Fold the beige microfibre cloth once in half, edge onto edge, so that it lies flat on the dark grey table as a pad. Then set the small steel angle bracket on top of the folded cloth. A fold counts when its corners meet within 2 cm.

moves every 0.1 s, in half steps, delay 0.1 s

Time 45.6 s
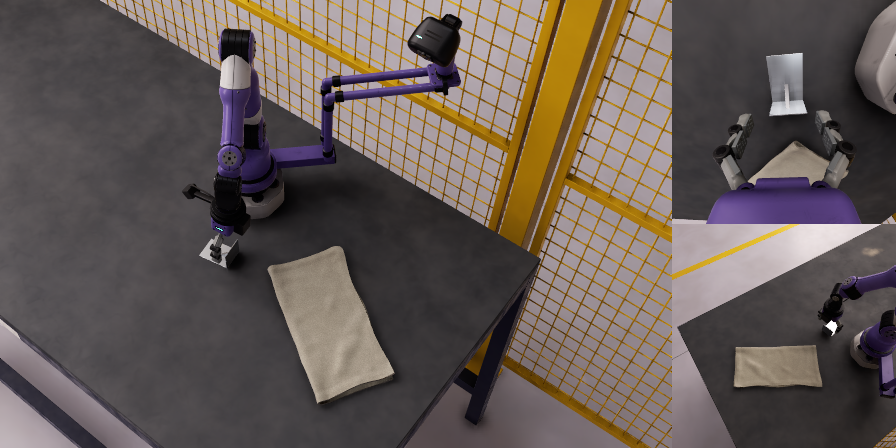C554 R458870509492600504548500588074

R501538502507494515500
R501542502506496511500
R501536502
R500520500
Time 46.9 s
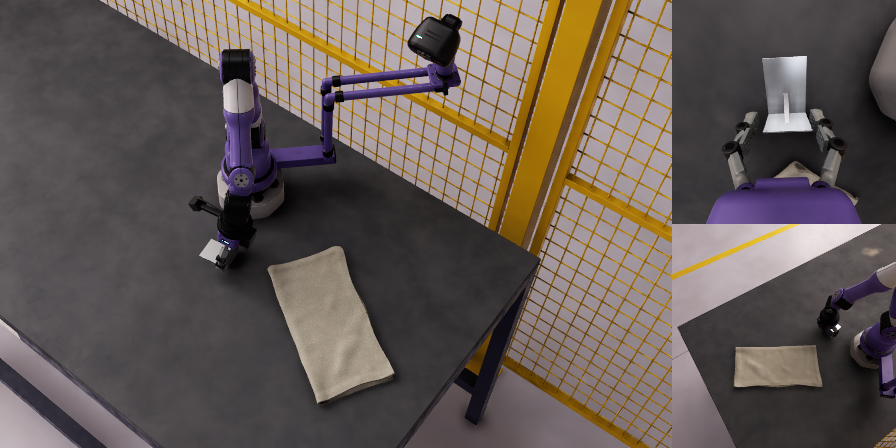C554 R458880509485598508545500589053

R498500501500500500490
R500500500500500500490
R500500500500500500490
hold
hold
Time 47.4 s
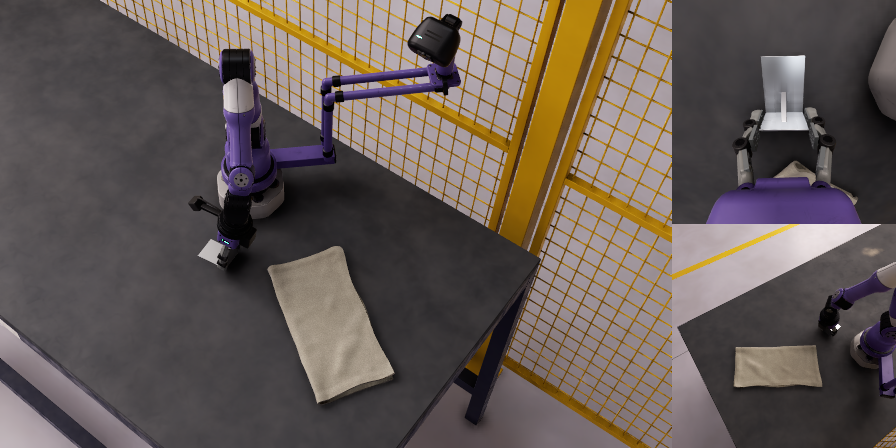C554 R458879510485598508545500589049

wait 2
R509474495
R523446487
R545434470500490500500
R572436456500476500500
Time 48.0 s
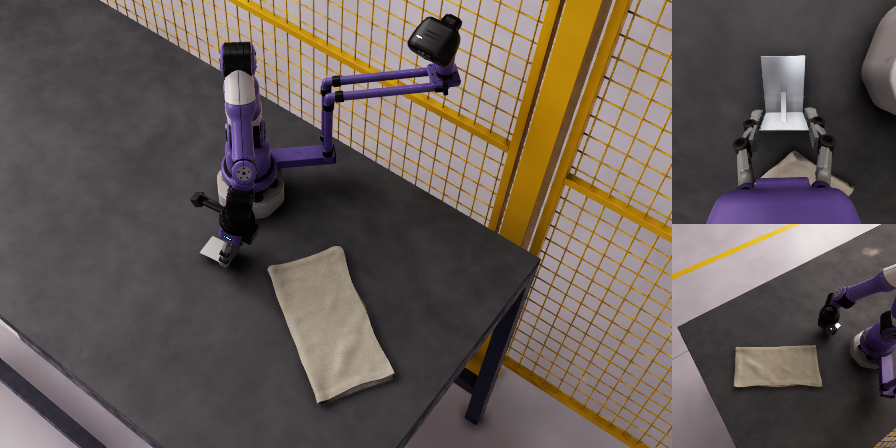C554 R460873508484598508545500589049

R592448445500466500500
R602464439502458499500
R607480435502452499500
R611492434500450497500
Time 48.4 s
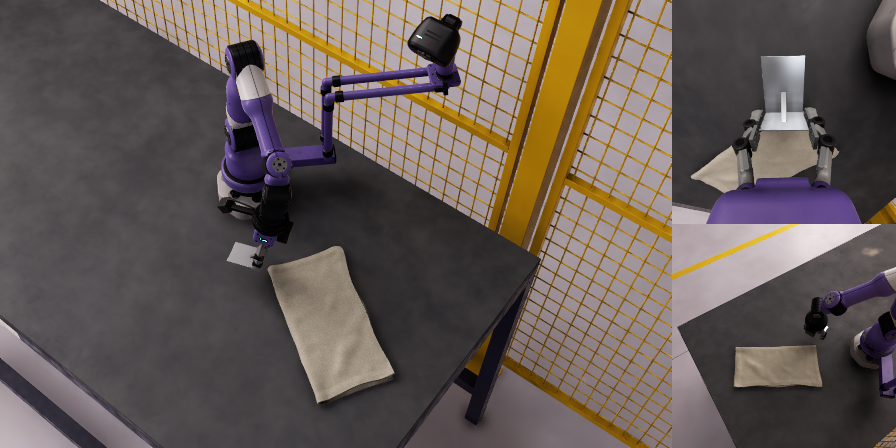C554 R479862497482598504523500597049

R611504434499452496500
R607518435497456497500
R595532442499468498500
R580544452499478498500
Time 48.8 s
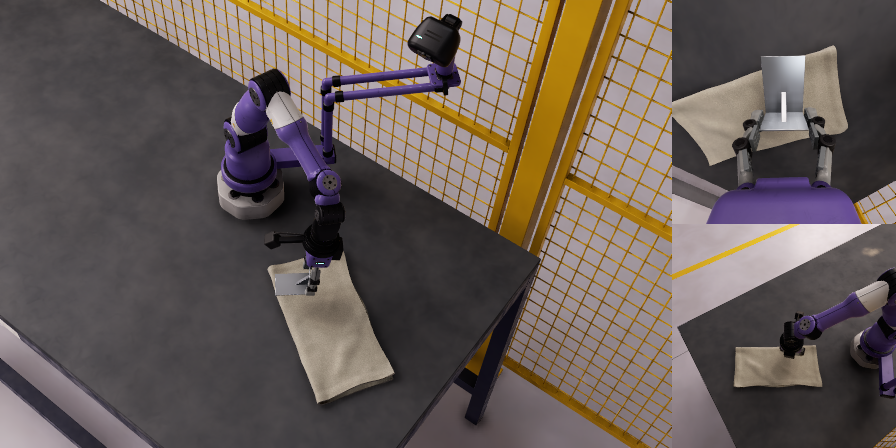C554 R503863482482598499488499599049

R556550467
R535552479
R518542488
R509530495
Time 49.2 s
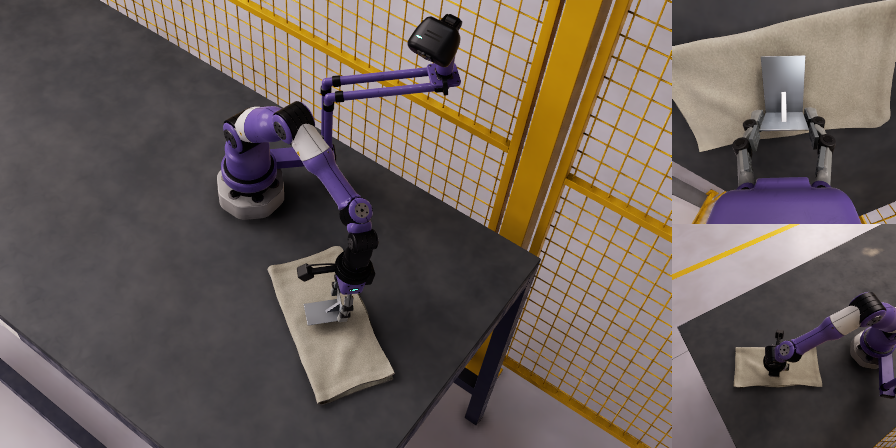C554 R515873475482598497478499598049

R503516500
hold
R500500500
hold
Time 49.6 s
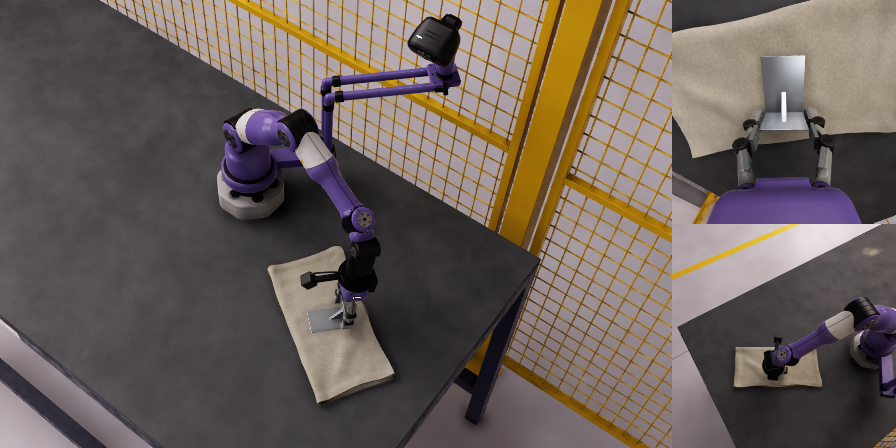C554 R516877474483598496478500598049

R500502500500500500525
hold
hold
hold
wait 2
